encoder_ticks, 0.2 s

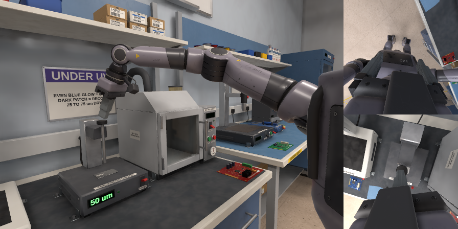R joints -52 141 45 48 -65 72 -159, 617 -479 290, 41 -14 -90, -35 -94 -1, 0. L joints 158 -2 -104 56 -23 115 -115, 280 -2 505, 0 0 -100, 0 -100 0, 94. Torso joints 380. Camera 368 177 365, 3 -99 -12, -100 -2 -3
1459,3649,2556,2600,1308,2863,237,0,3847,2031,867,2684,1785,3358,740,94,380

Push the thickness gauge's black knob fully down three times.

1456,3639,2549,2622,1303,2845,248,0,3847,2030,867,2683,1785,3358,739,94,380
